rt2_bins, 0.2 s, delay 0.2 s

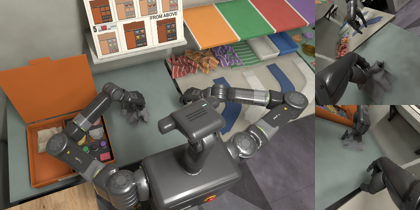R 374 -203 904, 5 5 -100, 77 64 7, 28, tips 15 17 125, 15 76 125, 6 43 74, -10 40 66, -21 40 59. L 439 49 885, 0 -2 -100, -1 100 -2, 1, tips 17 -41 122, 21 -57 125, 4 -56 125, -13 -53 122, -28 -54 109. Base. Camera -114 215 1901, 46 -23 -86, -34 -94 7

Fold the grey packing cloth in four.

0 128 128 128 128 128 128 182 128 128 128 128 128 128 128 128 128 128 128 128 128 128 128 128 129 139 128 128 128 255 128 128 128 128 128 128 128 128 128 128 128 128 128 128 128 128 128 128
